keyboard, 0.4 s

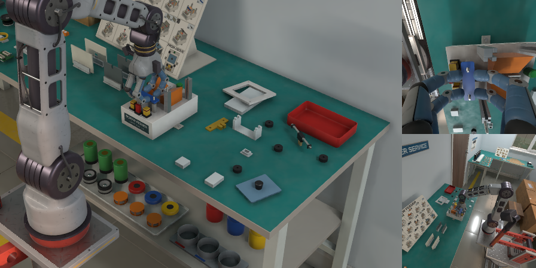R -133 1003 1529, 0 100 0, 67 0 74, 17, tips 18 -17 130, 18 15 130, -18 16 130, -18 -16 130. Base. Camera 1100, 1 59 80, 100 -2 0

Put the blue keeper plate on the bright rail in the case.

> f3 x2 index 0 3 2 middle 0 2 1 ring 0 -4 2
